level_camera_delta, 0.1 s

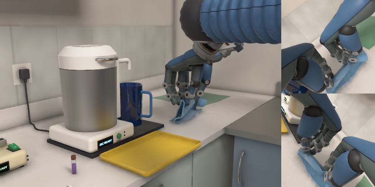R 216 291 1291, -10 99 1, -99 -10 10, 0, tips 26 61 198, 38 86 200, 7 84 199, -22 81 194. L 166 277 1191, -7 99 7, 65 10 -75, 0, tips 29 -62 198, 38 -87 201, 7 -82 199, -22 -80 193. Camera 371, 0 21 98, 100 1 0

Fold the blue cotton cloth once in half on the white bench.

R491504504499500499500t503524491i499484494m500493497r500500500 L490507505500500499500t500475490i498518493m501505497r500500500
